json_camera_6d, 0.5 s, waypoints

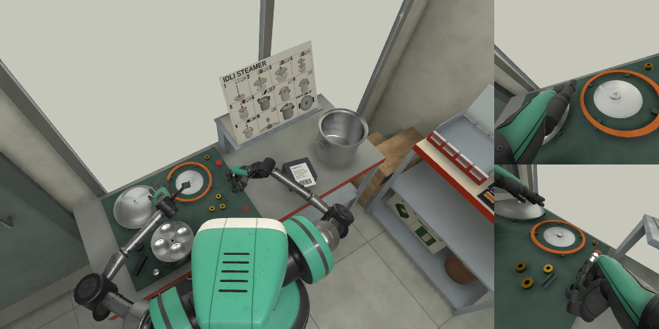R -55 95 1376, -24 71 66, -72 -59 38, 9, tips 18 29 106, 18 62 108, 6 44 74, -10 40 66, -21 39 60. L -309 148 1320, 18 36 92, 72 58 -37, 28, tips 56 -104 74, 26 -140 101, 4 -154 102, -17 -145 98, -39 -120 89. Base. Camera 1252, 0 -54 -84
{"right": {"position": [-0.055, 0.095, 1.376], "rotation": [-0.655, 0.385, -0.650, -0.717, -0.587, 0.375], "gripper": 0.009, "thumb": [0.018, 0.029, 0.106], "index": [0.018, 0.062, 0.108], "middle": [0.006, 0.044, 0.074], "ring": [-0.010, 0.040, 0.066], "little": [-0.021, 0.039, 0.060]}, "left": {"position": [-0.309, 0.148, 1.320], "rotation": [0.666, -0.729, 0.155, 0.724, 0.583, -0.370], "gripper": 0.028, "thumb": [0.056, -0.104, 0.074], "index": [0.026, -0.140, 0.101], "middle": [0.004, -0.154, 0.102], "ring": [-0.017, -0.145, 0.098], "little": [-0.039, -0.120, 0.089]}, "base": [0.000, 0.000, 0.000]}

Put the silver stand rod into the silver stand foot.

{"right": {"position": [-0.055, 0.095, 1.376], "rotation": [-0.655, 0.385, -0.650, -0.717, -0.587, 0.375], "gripper": 0.000, "thumb": [0.018, 0.036, 0.107], "index": [0.019, 0.053, 0.108], "middle": [0.006, 0.043, 0.074], "ring": [-0.010, 0.040, 0.066], "little": [-0.021, 0.039, 0.060]}, "left": {"position": [-0.310, 0.148, 1.320], "rotation": [0.666, -0.729, 0.155, 0.724, 0.583, -0.369], "gripper": 0.028, "thumb": [0.056, -0.104, 0.074], "index": [0.027, -0.143, 0.097], "middle": [0.005, -0.153, 0.102], "ring": [-0.018, -0.144, 0.098], "little": [-0.040, -0.123, 0.085]}, "base": [0.000, 0.000, 0.000]}
